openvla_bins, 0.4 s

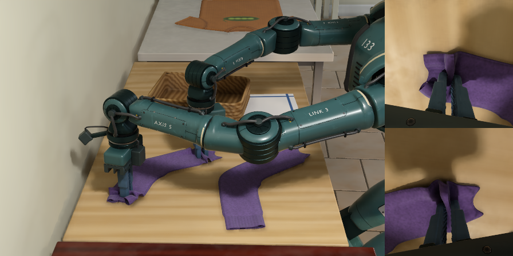R 23 61 1569, 1 90 44, 95 -15 28, 8. L -150 141 1411, 0 90 44, 31 -42 85, 9. Base. Camera 758, -2 -90 -44

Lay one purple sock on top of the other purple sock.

126 128 127 128 128 128 16 129 127 129 128 129 127 16 128 128 128
